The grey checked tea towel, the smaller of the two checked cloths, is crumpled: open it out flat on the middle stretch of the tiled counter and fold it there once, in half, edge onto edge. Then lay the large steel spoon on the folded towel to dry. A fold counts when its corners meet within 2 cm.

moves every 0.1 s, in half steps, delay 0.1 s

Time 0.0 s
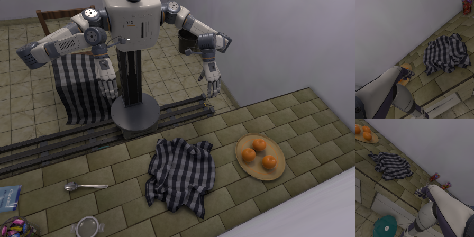C555 R449690419500600500540500409096t515488623i521606624m504606625r487607622l472604602e363675441 L561693434500600500460500591096t515512623i521394624m504394625r487393622l472396602e589684519

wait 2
R503502504502500498500
R507506507508498497500
R512508510511498494500
R514510514515496492500e498498502
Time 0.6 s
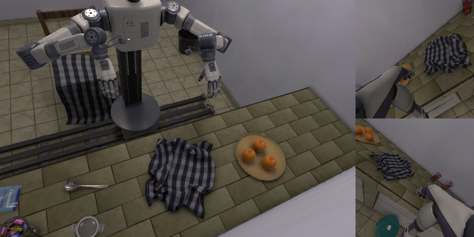C555 R451691421502600504541503409096t515488623i521606624m504606625r487607622l472604602e363675441 L561693434500600500460500591096t515512623i521394624m504394625r487393622l472396602e589684519

R519512521521496489500e494500503
R522512527526496486500e494502503
R527512532529498481500e493500505
R530508536533498481500e491498505
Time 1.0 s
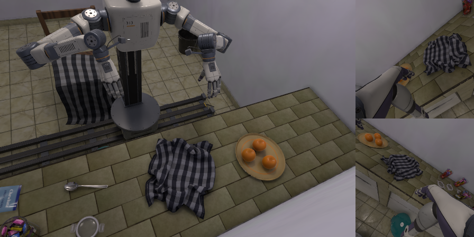C555 R456693427512597522544515412096t515488623i521606624m504606625r487607622l472604602e362675441 L561693434500600500460500591096t515512623i521394624m504394625r487393622l472396602e589684518

R532504539541500477500e491500505
R535500543547502475500e491504505
R537492543550504472500e491508505
R539480543554506469500e495504505
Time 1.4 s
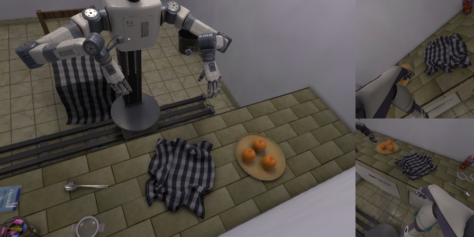C555 R464692437528582550548534419096t515488623i521606624m504606625r487607622l472604602e361675442 L561693434500600500460500591096t515512623i521394624m504394625r487393622l472396602e589684519

R539470541560510468500e489502508
R540458534565514466500e491502507
R538446522569520465500e491508507
R535436505573524464500e491510507
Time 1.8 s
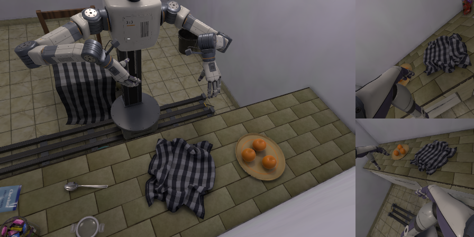C555 R473683445549543576551556435096t515488623i521606624m504606625r487607622l472604602e359676443 L561693434500600500460500591096t515512623i521394624m504394625r487393622l472396602e589684519

R532424487579528463500e487504510
R527420467583532463500e489502510
R520420446586534464500e487502510
R510424422588538466500e489504510
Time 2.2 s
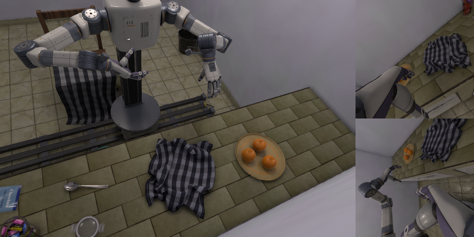C555 R479664439570483570557573462096t515488623i521606624m504606625r487607622l472604602e357677445 L561693434500600500460500591096t515512623i521394624m504394625r487393622l472396602e589684519

R500432395592542467500e489504510
R488446372594544469500e489506510
R474466356597546471500e489504510
R460480346598548469500e486502512
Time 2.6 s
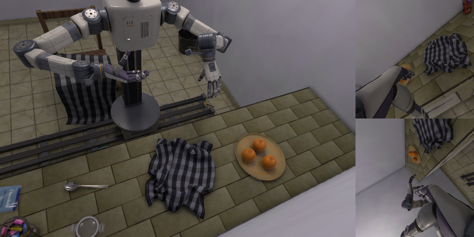C555 R479651416575439526565575489096t515488623i521606624m504606625r487607622l472604602e356678446 L561693434500600500460500591096t515512623i521394624m504394625r487393622l472396602e589684519

R446482345598550467500e489500510
R434472346599550462500e495498505
R423470356601550458500e496492503
R416484373602546454500
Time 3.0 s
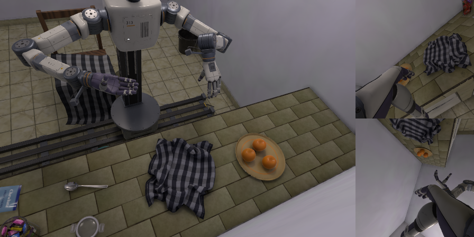C555 R466646380554431452582556512096t515488623i521606624m504606625r487607622l472604602e354678448 L561693434500600500460500591096t515512623i521394624m504394625r487393622l472396602e589684519

R415506396602542454500
R418528416602538454500
R428542440598532456500e496494503
R438554463597530459500e500498500
